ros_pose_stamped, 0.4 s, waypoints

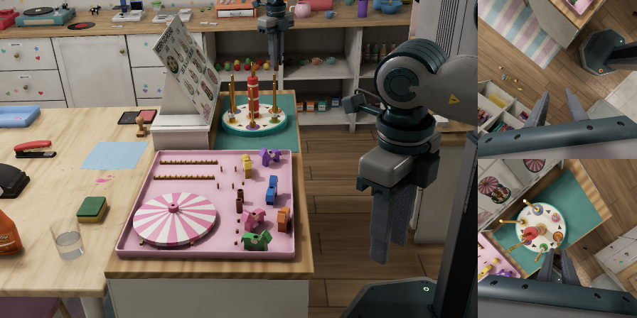R 365 -653 981, 0 0 -100, -83 -56 0, 17. L 397 472 1095, 0 0 -100, -78 -63 0, 42. Base. Camera 647 1000 1570, -7 -86 -50, -99 11 -5
right_pose: {position: {x: 0.3650, y: -0.6525, z: 0.9811}, orientation: {x: 0.884, y: -0.467, z: 0.002, w: 0.002}}
right_gripper: {position: 0.0169}
left_pose: {position: {x: 0.3965, y: 0.4722, z: 1.0950}, orientation: {x: -0.902, y: 0.431, z: -0.001, w: 0.001}}
left_gripper: {position: 0.0416}
base: {forward: 0.0000, left: 0.0000, turn_left: 0.000}

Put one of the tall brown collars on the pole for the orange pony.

right_pose: {position: {x: 0.3691, y: -0.6640, z: 0.9664}, orientation: {x: 0.884, y: -0.467, z: 0.002, w: 0.002}}
right_gripper: {position: 0.0000}
left_pose: {position: {x: 0.3965, y: 0.4722, z: 1.0950}, orientation: {x: -0.902, y: 0.431, z: -0.001, w: 0.000}}
